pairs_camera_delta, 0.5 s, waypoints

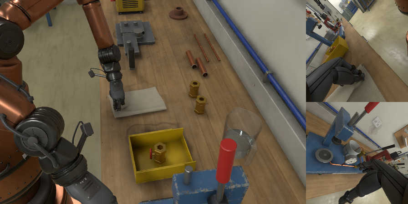R -100 222 565, -1 73 69, 80 41 -43, 81, tips 13 -10 103, 18 89 104, 3 90 105, -11 90 102. L -149 23 1145, -1 73 68, -33 -65 69, 0, tips 12 -35 106, 20 -38 104, 7 -43 107, -8 -36 47. Camera 827, 1 -73 -69

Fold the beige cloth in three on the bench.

L: position x=-4 y=-5 z=+5 rotation rx=+0.0 ry=+0.4 rz=+1.1 thumb thumb_x=+1 thumb_y=-14 thumb_z=-5 index index_x=-1 index_y=+3 index_z=-1 middle middle_x=-2 middle_y=+8 middle_z=-4 ring ring_x=+0 ring_y=+1 ring_z=+0
